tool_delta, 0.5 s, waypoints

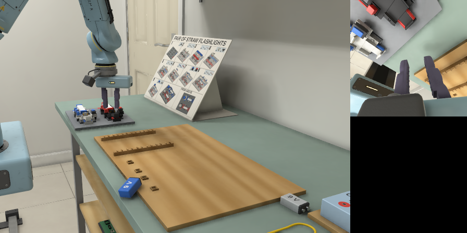R -207 254 1053, 0 100 -1, 99 0 -14, 25. Base. Camera 333, 0 27 96, 100 0 0

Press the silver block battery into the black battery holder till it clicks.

R404620501501500569516 B500500500
